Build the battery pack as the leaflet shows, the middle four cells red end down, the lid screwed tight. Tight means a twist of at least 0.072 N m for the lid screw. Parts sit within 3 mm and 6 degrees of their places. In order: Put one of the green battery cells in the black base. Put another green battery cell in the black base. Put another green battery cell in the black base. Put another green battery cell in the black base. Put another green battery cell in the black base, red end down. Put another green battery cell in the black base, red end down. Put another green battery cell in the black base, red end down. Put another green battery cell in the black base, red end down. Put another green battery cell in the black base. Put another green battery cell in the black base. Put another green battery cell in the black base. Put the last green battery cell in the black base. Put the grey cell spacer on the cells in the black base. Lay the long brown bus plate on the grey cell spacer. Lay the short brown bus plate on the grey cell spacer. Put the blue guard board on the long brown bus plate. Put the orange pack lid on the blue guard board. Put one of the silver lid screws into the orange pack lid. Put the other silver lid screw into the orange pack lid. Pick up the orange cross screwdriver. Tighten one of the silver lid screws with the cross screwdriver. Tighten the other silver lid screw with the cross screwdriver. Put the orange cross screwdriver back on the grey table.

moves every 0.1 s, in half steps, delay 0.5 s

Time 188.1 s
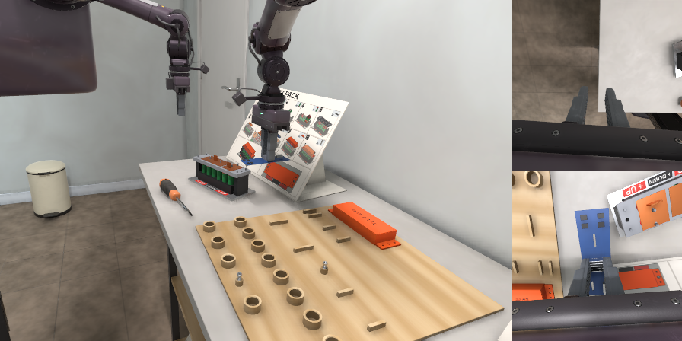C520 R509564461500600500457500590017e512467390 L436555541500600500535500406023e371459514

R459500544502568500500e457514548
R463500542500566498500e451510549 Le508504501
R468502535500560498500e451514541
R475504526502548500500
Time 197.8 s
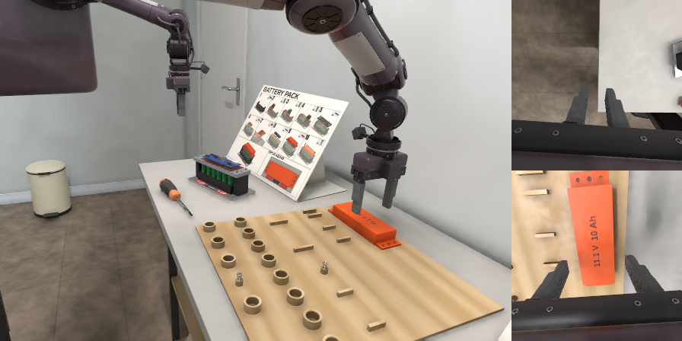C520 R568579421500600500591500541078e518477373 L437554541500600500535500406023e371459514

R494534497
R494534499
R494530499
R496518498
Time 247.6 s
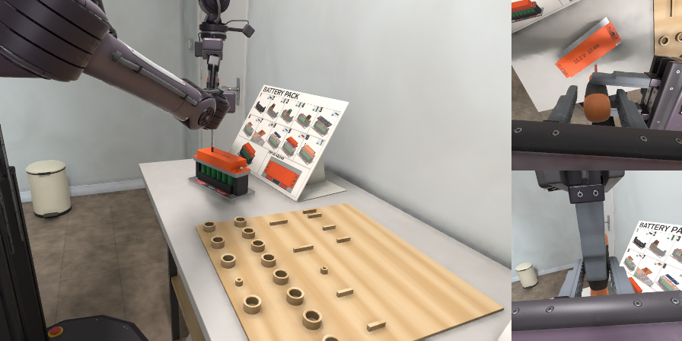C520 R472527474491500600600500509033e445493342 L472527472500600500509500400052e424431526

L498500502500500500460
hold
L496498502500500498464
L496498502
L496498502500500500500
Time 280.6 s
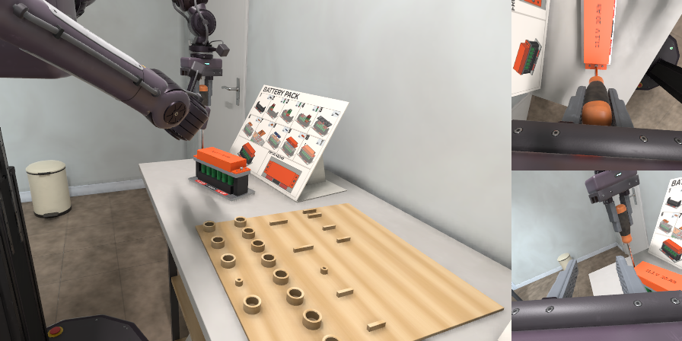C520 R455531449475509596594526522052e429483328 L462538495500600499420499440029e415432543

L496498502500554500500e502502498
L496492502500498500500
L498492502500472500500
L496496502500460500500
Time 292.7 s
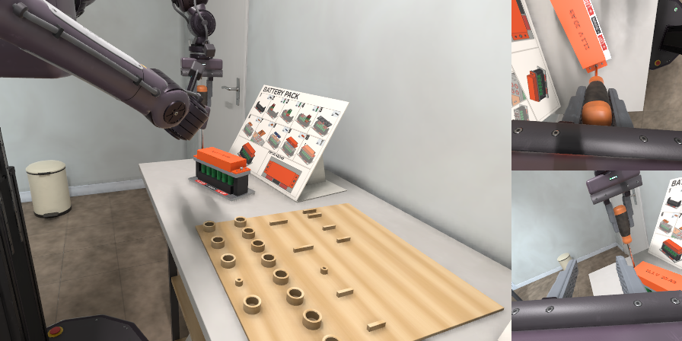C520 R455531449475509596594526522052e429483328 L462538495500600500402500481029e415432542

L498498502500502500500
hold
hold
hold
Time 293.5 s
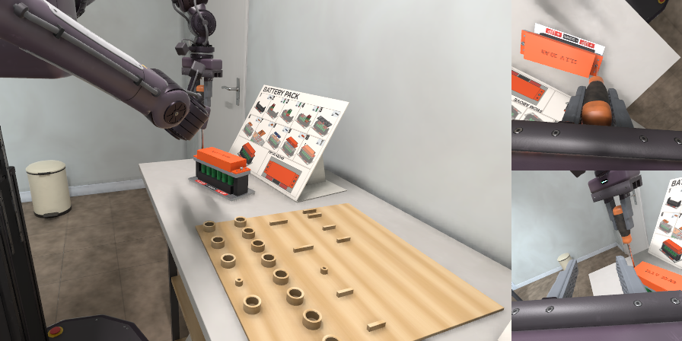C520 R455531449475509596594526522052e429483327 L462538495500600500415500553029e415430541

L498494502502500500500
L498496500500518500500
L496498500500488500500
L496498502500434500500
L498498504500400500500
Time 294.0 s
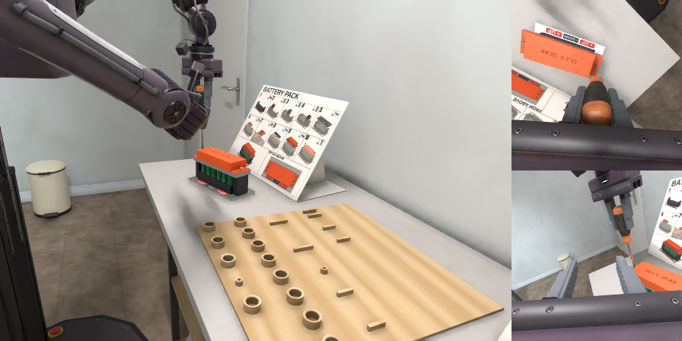C520 R455531449475509596594526522052e429483327 L462538495500600500414500551029e415431541

L498498502500392498500e505522515
L498500500500392498500
L496500500500392500500
L496498502500392500500
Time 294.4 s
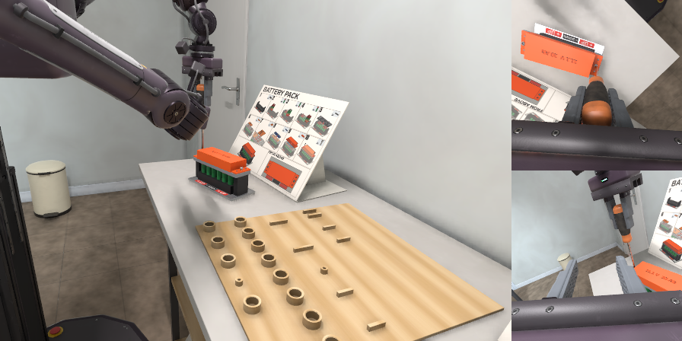C520 R455531449475509596594526522052e429483327 L462538495499600501413499549029e415430541

L498498502500392498500e503520510
L498504502500392500500
L496508502500394500500
L496506502500458500500
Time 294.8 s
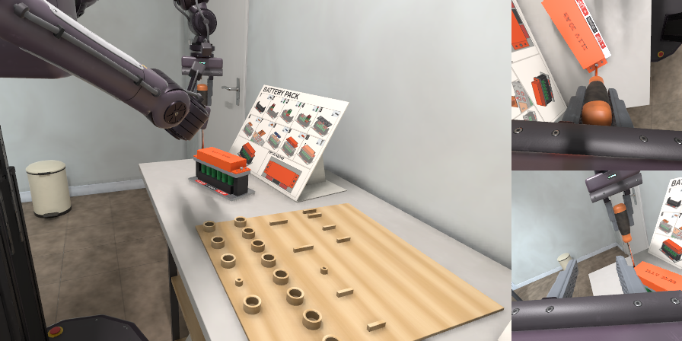C520 R455531449475509596594526522052e429483327 L462538495499600500404499472029e416435545

L496504502500548500500e503490490
L496504502500566500500
L496504502500534500500
hold
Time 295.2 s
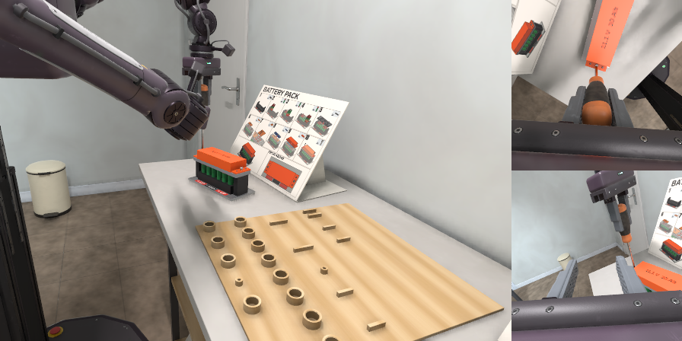C520 R455531449475509596594526522052e429483327 L462538495499600500455499411029e416441548

hold
L498504502500520500500
L496504502500538500500
L496504502500544500500
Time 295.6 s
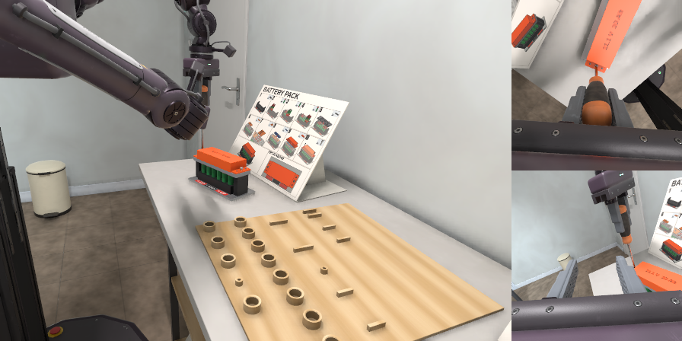C520 R455531449475509596594526522052e429483327 L462538495500600499451499413029e416440548

L496504502500546500500
L498504502500546500500
L498504502500544500500
L496504502500530500500e503490490
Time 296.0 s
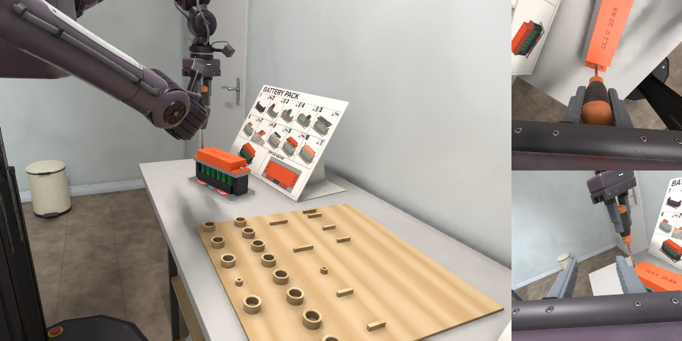C520 R455531449475509596594526522052e429483328 L462538495500600499443499418029e416440547

hold
hold
hold
L498498502500494500500
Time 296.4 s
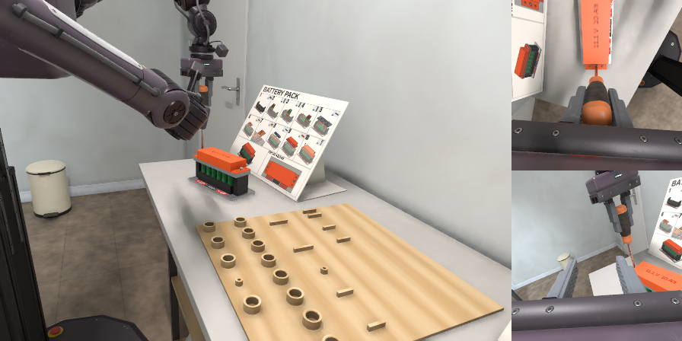C520 R455531449475509596594526522052e429483328 L462538495500600499421499439029e416439547

L498494500500488500500
L498492500500504500500
L496492500500522500500
L496492502500512500500
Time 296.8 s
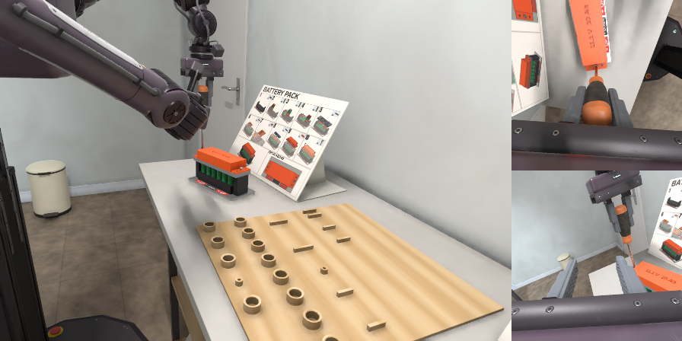C520 R455531449475509596594526522052e430483328 L462538495500600499414499448029e416437546

L496492502500492500500
L498488502
L498484502
L498486502
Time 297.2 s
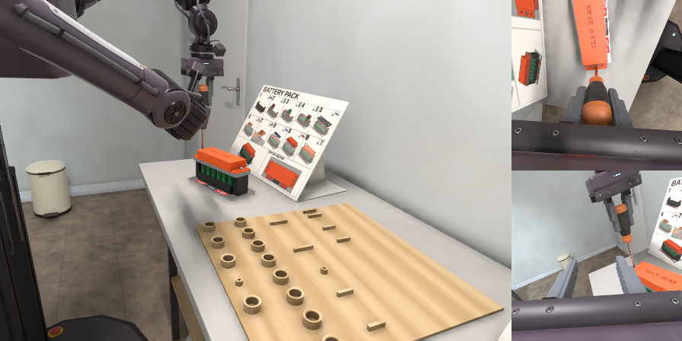C520 R455531449475509596594526522052e429483327 L462538495499600499415499447029e416437546

hold
hold
hold
hold
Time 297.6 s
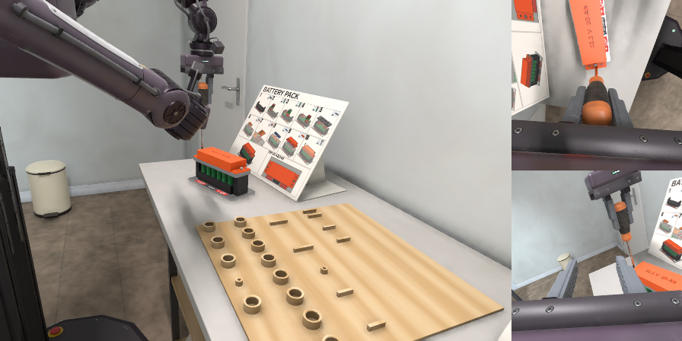C520 R455531449475509596594526522052e429483327 L462536495499600500414499448029e415436546

hold
L498500502
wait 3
L503478494500498498500
L509460491500494496500
L511466489502472498500
L509486489500446500500
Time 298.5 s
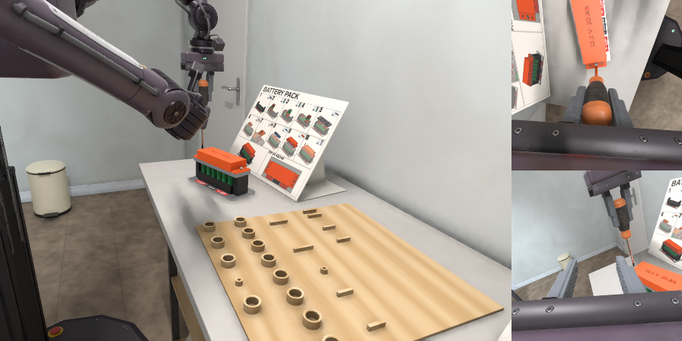C520 R455531449475509596594526522052e429483327 L462535495499600500414499448029e415436546

L509496487500432500500
L513496487500428500500e517510488
L513496487500428500500e518510486
L514496483500428498500e520514486
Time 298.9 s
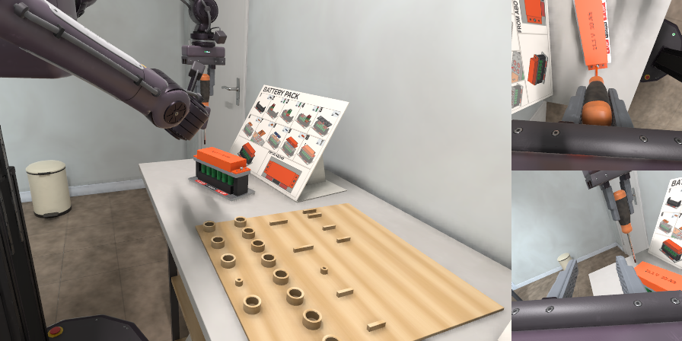C520 R455531449475509596594526522052e429483327 L464529494501600500417501444029e414434545

L516498482500428498500e518502478
L516500482500428500500e517496474
L518498484500428500500e518504478
L516498484500428498500e520510480
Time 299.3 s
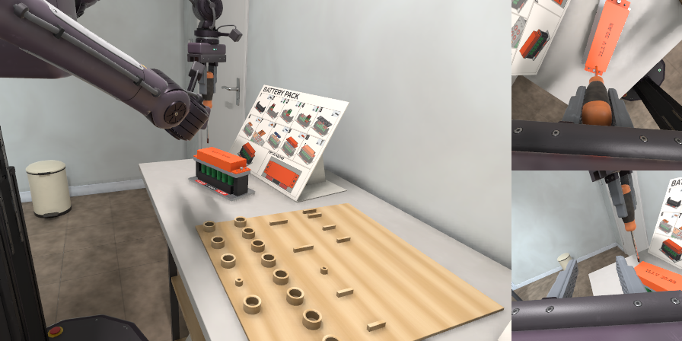C520 R455531449475509596594526522052e429483327 L467528491500600500455500411029e417435543

L516498482500428498500e517500476
L518500482498428500500e517502474
L518498484498426500500e517506476
L516498482500428500500e515500471
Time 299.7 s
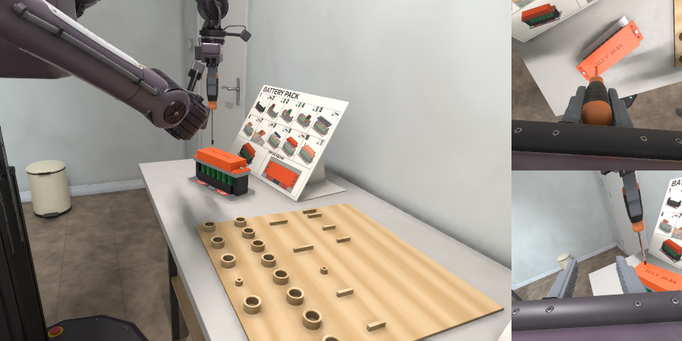C520 R455531449475509596594526522052e429483327 L471528486500600501509501400029e421436538

L516498482500428498500e515502471
L516498482500428498500e517510476
L516498484500428500500e515504471
L518498484500428500500e515504471
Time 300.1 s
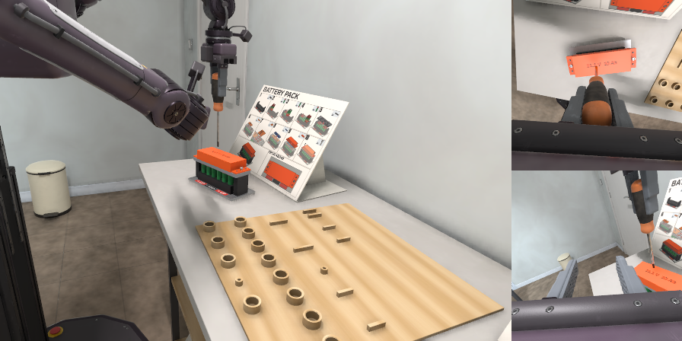C520 R455531449475509596594526522052e429483328 L475528482500600500560500420029e424437534

L518498482498428498500e513504471
L516498482498426498500e513504469
L516498484500426500500e515508469
L516498482500428500500e513504467
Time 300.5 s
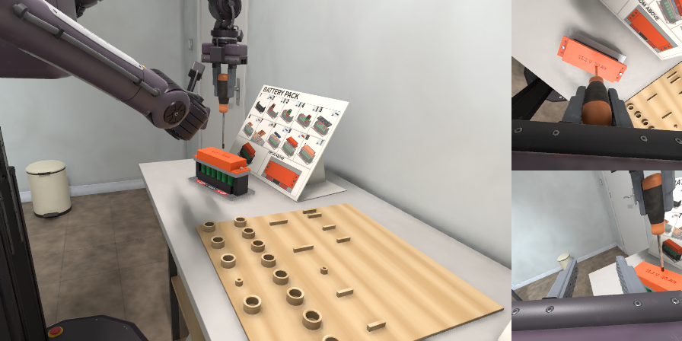C520 R455531449475509596594526522052e429483327 L480528477500600501593500464029e427438529

L516498482500428498500e513508469
L516498484500428498500e511508471
L514500485498428500500e509508471
L513498487498430498500e507502471
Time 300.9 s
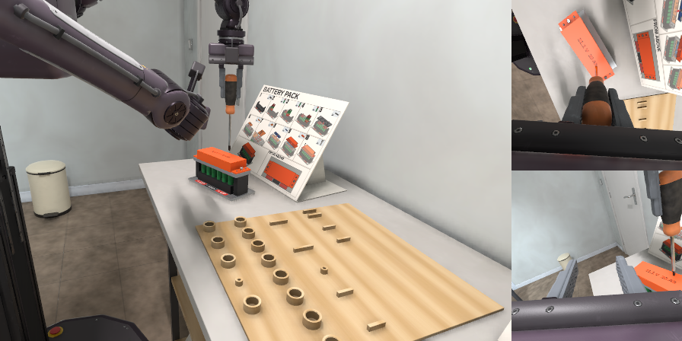C520 R455531449475509596594526522052e429483327 L484528473501600501598499519029e429438523

L509498491500432498500e507504475
L507500491500438500500e510514479
L509510489498458500500e512518479
L511516489500480500500e512520477
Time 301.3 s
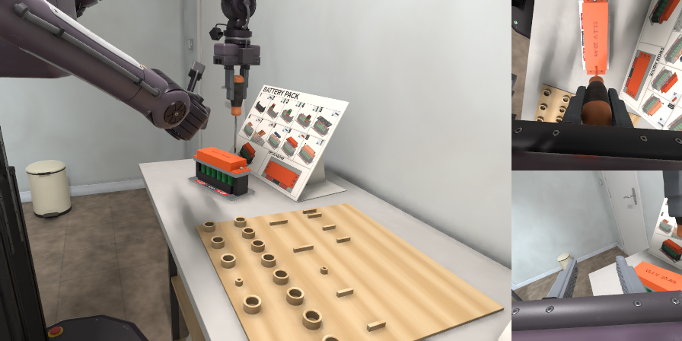C520 R455531449475509596594526522052e430483328 L488528469500600501573499568029e432439517

L505510494500494500500
L498502498
L496498502
hold
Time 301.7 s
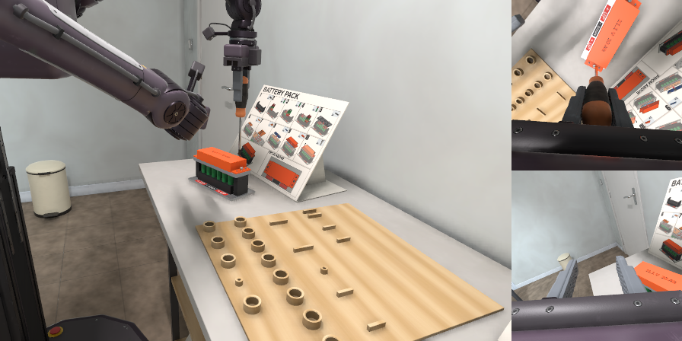C520 R455531449475509596594526522052e429483327 L491529466500600501533499594029e433441512

hold
hold
L498512502
L496524502
